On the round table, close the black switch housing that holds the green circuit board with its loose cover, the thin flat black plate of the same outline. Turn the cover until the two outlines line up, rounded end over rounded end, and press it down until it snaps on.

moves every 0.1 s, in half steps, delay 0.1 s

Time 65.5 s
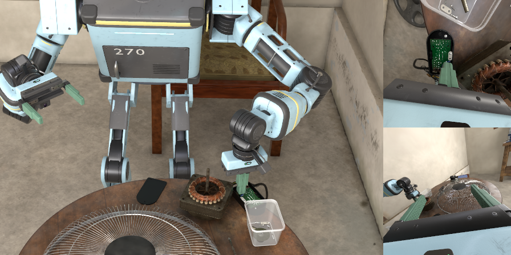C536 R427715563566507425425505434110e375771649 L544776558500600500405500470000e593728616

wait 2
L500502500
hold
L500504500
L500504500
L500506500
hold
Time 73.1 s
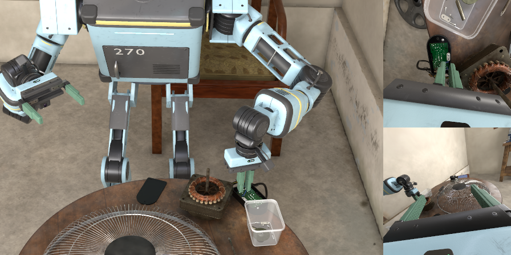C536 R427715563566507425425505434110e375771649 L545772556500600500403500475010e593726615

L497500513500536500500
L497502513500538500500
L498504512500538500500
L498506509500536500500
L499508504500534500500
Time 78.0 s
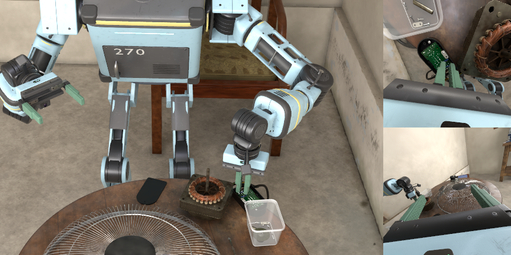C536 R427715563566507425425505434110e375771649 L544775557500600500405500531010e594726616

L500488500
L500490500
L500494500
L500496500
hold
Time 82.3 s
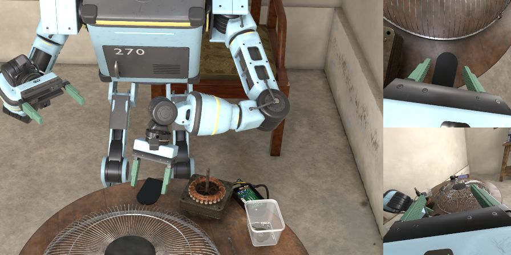C536 R427715563566507425425505434110e375771649 L481777559485589457406500533078e563739602

L501510498
L501510498
L500510500
L499510502
L498508499
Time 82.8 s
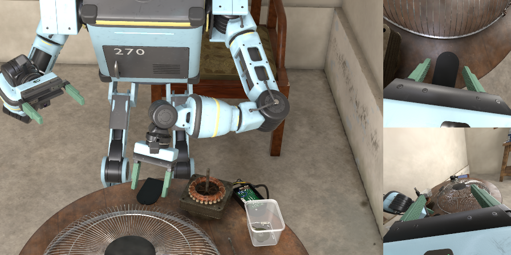C536 R427715563566507425425505434110e375771649 L481780559485589457405500533078e563740603

L498506499
L500506500
hold
L500504500
L500506500
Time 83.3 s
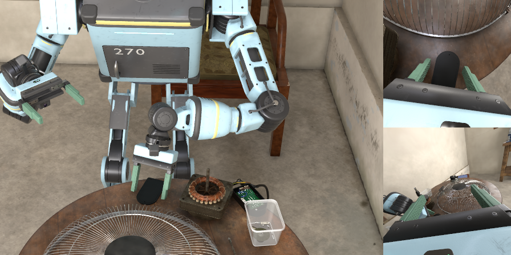C536 R427715563566507425425505434110e375771649 L481781558485589457405500533078e563741603

L500500500
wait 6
L500500500500500500468
hold
hold
hold
hold
hold
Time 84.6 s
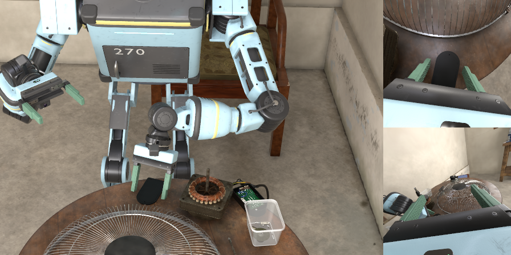C536 R427715563566507425425505434110e375771649 L481781559485589457405500533068e563741603

hold
hold
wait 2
L503480500
L504458501
L512440505500496500500
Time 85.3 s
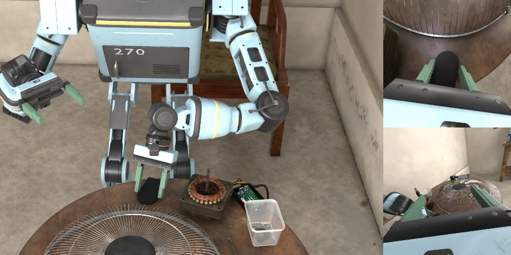C536 R427715563566507425425505434110e375771649 L481779558485589457405500533057e563739603

L524432509500490500500
L543426515501480498500
L564428520501470498500
L581442521500464500500e549462504
L594458521500462500500e565450510
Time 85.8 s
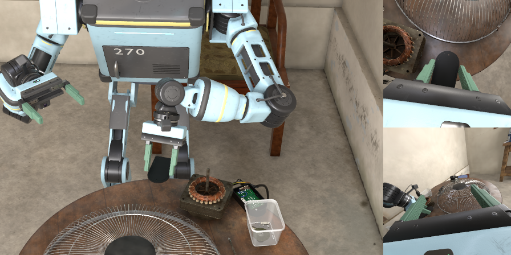C536 R427715563566507425425505434110e375771650 L492760562492589455401500516057e571732602

L603472520501462498500e576444519
L607484519501464498500e575458531
L608494514501464498500e574478543
L607502509501464498500e566490549
L600506502500462500500e554494548
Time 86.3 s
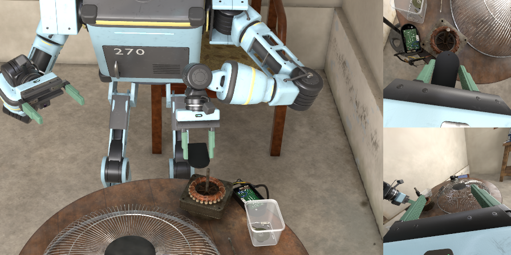C536 R427715563566507425425505434110e375771650 L520755567508589455402500482057e590723611

L592510499500464500500e547492544
L573510496500468500500
L556506495500472500500
L541504495501482498500
L531502494501488498500
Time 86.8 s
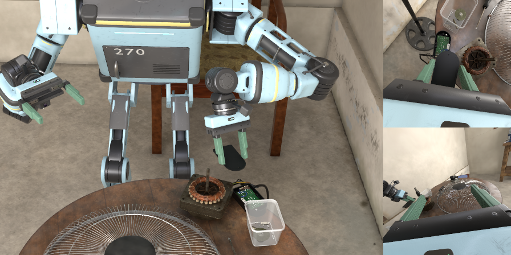C536 R427715563566507425425505434110e375771649 L540757566521589459411500454057e599721620

L517500496
L507500498
hold
hold
hold
L510500485
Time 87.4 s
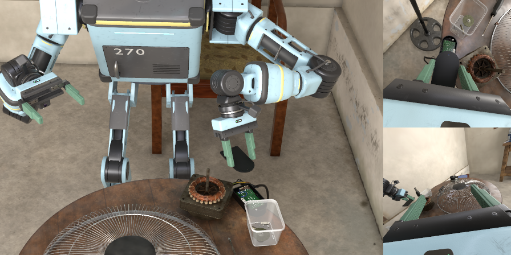C536 R427715563566507425425505434110e375771649 L543757565523589460413500451057e600721620

L520500470
L527502455499500502500
L529508449
L528520453
L523534460
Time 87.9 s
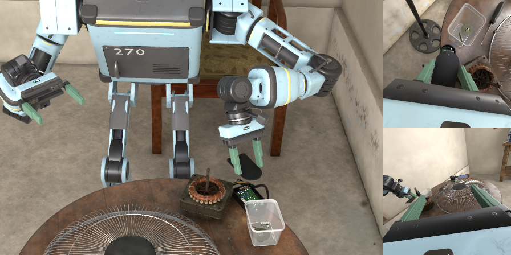C536 R427715563566507425425505434110e375771649 L549758557522589460413500451057e600720621

L516544472
L508550481
L503546490
L501538493e499508502
L500528497
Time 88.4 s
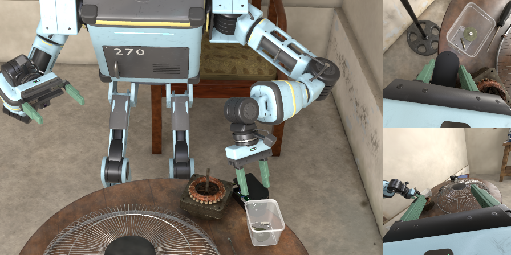C536 R427715563566507425425505434110e375771649 L552770550522589460413500451057e599725622

L500520497
L500512500
hold
hold
L500502500
L499506502
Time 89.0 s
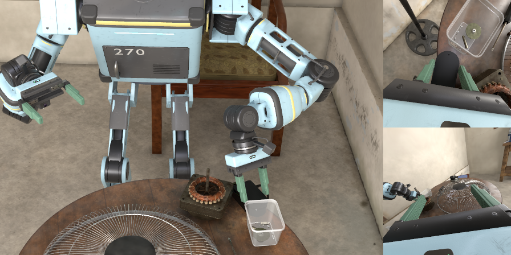C536 R427715563566507425425505434110e375771649 L552774549522589460413500451057e599725622

L499508502
L500506500
L500506500
hold
L500504500
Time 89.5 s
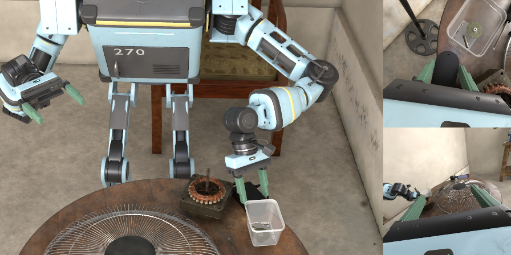C536 R427715563566507425425505434110e375771649 L552775549522589460413500451057e599726622

L500506500
hold
L500506500
L500508500
hold
L502510501
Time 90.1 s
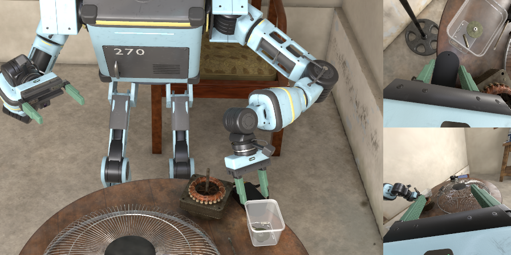C536 R427715563566507425425505434110e375771649 L552776549522589459413500451057e599726622

hold
L500512500
hold
L502514501
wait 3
L500510500
L500508500
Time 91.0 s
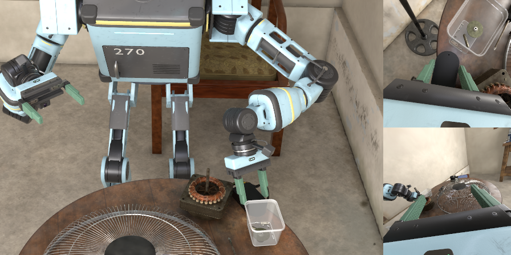C536 R427715563566507425425505434110e375771649 L552776549522589459413500451057e599726622

L500506500
L500504500
L500502500
L500500500
hold
L500498500
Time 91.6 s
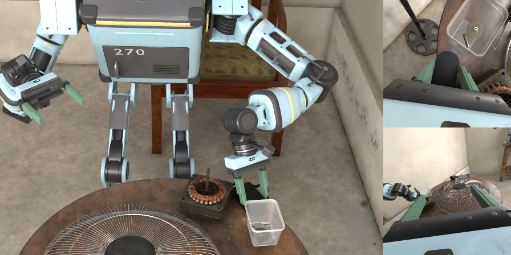C536 R427715563566507425425505434110e375771649 L552776549522589460413500451057e599726622

hold
L500496500
hold
L500496500
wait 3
L500500500
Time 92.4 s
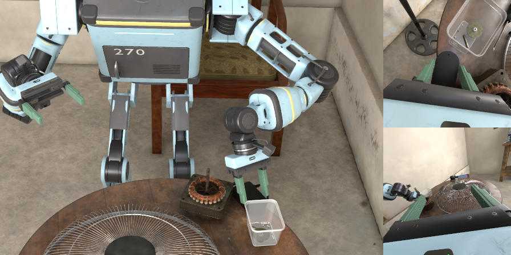C536 R427715563566507425425505434110e375771649 L552775549522589459413499451057e599726622

L500502500
L500502500
L500504500500500500514
hold
hold
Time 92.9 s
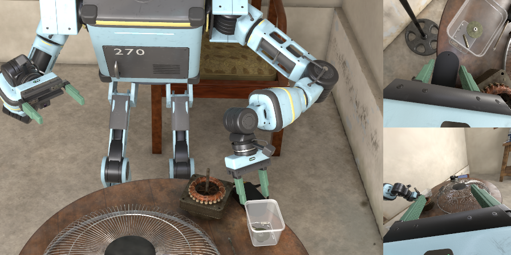C536 R427715563566507425425505434110e375771649 L552776549522589460413500451071e599726622

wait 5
L500498500
L502486501
L500470500
L500454500
L499440502500500500519
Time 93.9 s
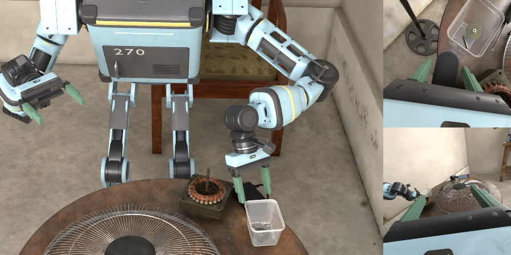C536 R427715563566507425425505434110e375771649 L552772550522589460413500451071e599724622

L501424506
L501414511e506462492
L501414521
L497420531
L497436541
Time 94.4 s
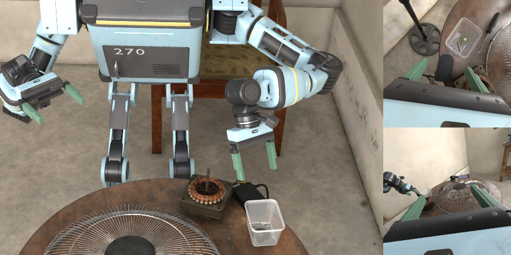C536 R427715563566507425425505434110e375771650 L552751553522589459413499451090e601716621

L497454547
L498472543
L499482533
L499492517
hold
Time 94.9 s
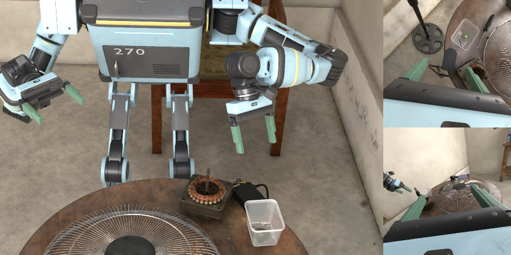C536 R427715563566507425425505434110e375771650 L552741563522589459413499451090e604713623

hold
hold
hold
hold
hold
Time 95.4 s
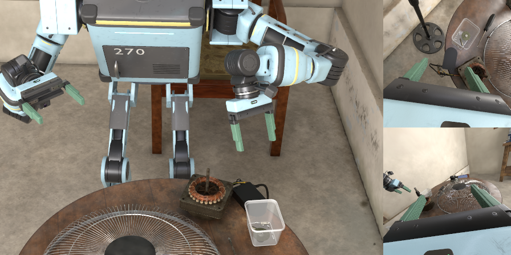C536 R427715563566507425425505434110e375771650 L552741563522589460413499451090e604713623

hold
hold
hold
hold
hold
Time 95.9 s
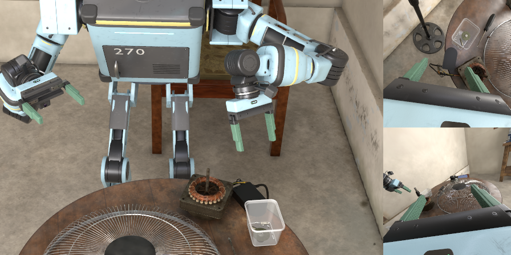C536 R427715563566507425425505434110e375771650 L552741563522589460413499451090e604713623

done
